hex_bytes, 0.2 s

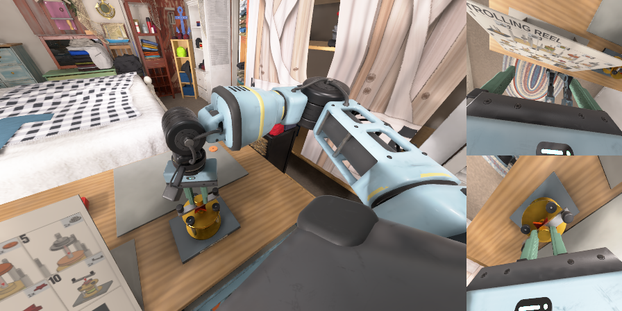R -93 352 251, -1 100 0, -100 -1 -8, 25. L -420 158 -8, 0 100 0, 79 0 62, 110. Base. Head -38 39. Camera 495, 0 63 78, 100 0 0

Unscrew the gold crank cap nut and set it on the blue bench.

7FF8008007FD814286D81800800800800800800000800800800800800
